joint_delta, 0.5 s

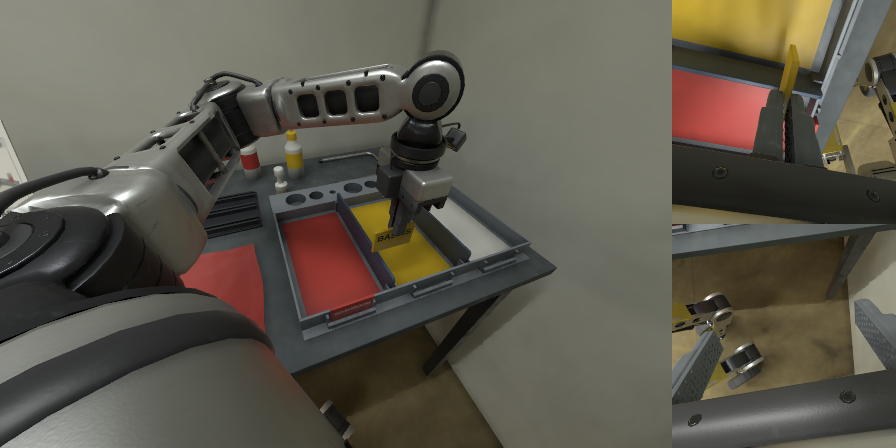R joints 84 66 -56 123 109 -82 -9, 378 -172 1046, 20 51 -84, 93 -36 0, 110. L joints 93 47 -79 115 97 -101 41, 387 171 962, 0 1 -100, -47 -88 0, 4. Torso joints 346. Base. Head 42 42. Camera 102 56 1226, 55 50 -67, 67 -74 0

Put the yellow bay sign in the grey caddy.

L471339473397447535551496 B500500500
